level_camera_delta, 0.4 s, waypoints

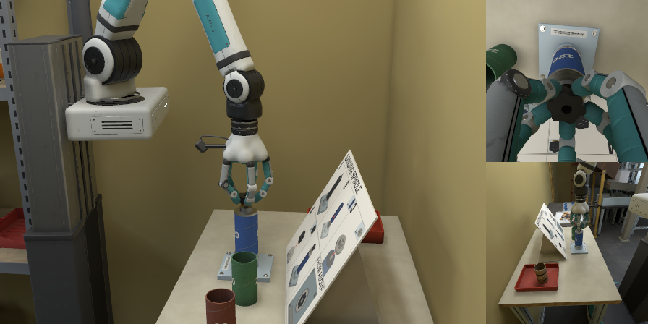R -2 435 1174, 0 100 0, 84 0 54, 30, tips 0 -23 145, 22 -8 146, 14 19 146, -13 19 145, -22 -7 146. Camera 619, 0 29 96, 100 2 0

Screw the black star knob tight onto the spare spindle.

R500501500500600499485t500514493i481509489m487479486r512485490l519506489
